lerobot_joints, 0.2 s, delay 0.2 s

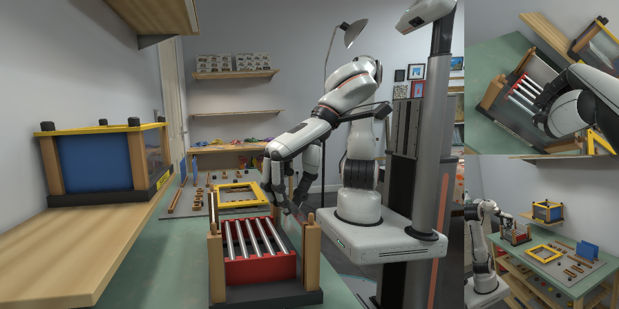R joints -52 -9 113 -54 60 48, 447 347 139, 7 0 -100, 99 11 7, 0, tips 21 55 176, 33 76 178, 9 74 177, -15 61 79, -31 60 72. Torso joints 356. Base. Camera 599 813 342, -7 -98 -18, -100 8 -5
{"j1.pos": -52.4, "j2.pos": -9.1, "j3.pos": 113.2, "j4.pos": -54.0, "j5.pos": 60.2, "j6.pos": 47.8, "grip.pos": 0, "thumb_x.pos": 21.2, "thumb_y.pos": 54.8, "thumb_z.pos": 175.9, "index_x.pos": 33.2, "index_y.pos": 76.0, "index_z.pos": 177.6, "middle_x.pos": 9.1, "middle_y.pos": 73.7, "middle_z.pos": 177.1, "ring_x.pos": -14.6, "ring_y.pos": 61.4, "ring_z.pos": 79.5, "little_x.pos": -31.2, "little_y.pos": 60.0, "little_z.pos": 72.3, "t1.pos": 355.8, "forward.pos": 0.0, "left.pos": 0.0, "turn_left.pos": 0.0}

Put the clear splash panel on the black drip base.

{"j1.pos": -52.3, "j2.pos": -9.0, "j3.pos": 113.5, "j4.pos": -54.0, "j5.pos": 59.7, "j6.pos": 48.2, "grip.pos": 0, "thumb_x.pos": 20.2, "thumb_y.pos": 70.1, "thumb_z.pos": 170.8, "index_x.pos": 31.9, "index_y.pos": 69.8, "index_z.pos": 175.4, "middle_x.pos": 7.5, "middle_y.pos": 63.0, "middle_z.pos": 171.2, "ring_x.pos": -15.0, "ring_y.pos": 61.9, "ring_z.pos": 79.1, "little_x.pos": -30.6, "little_y.pos": 59.9, "little_z.pos": 72.3, "t1.pos": 355.8, "forward.pos": -0.1, "left.pos": 0.0, "turn_left.pos": 0.0}
